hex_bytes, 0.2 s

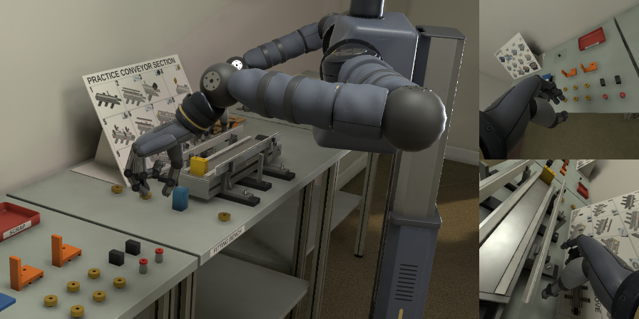R -31 627 1912, 0 100 -1, -62 0 -79, 67, tips 17 -9 124, 15 103 124, 6 43 74, -10 40 66, -22 39 59. L -113 462 1127, 0 100 0, 100 0 -4, 21, tips 15 -28 125, 24 -65 125, 6 -64 125, -10 -40 66, -21 -39 60. Base. Camera 684, 2 33 94, 100 -7 0

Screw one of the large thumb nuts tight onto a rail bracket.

80080080080080080041B7EA7F97F97FC8187F9800800800800800800800800800800800800800800800C80800800800800800800800800800800800800800800800800800800
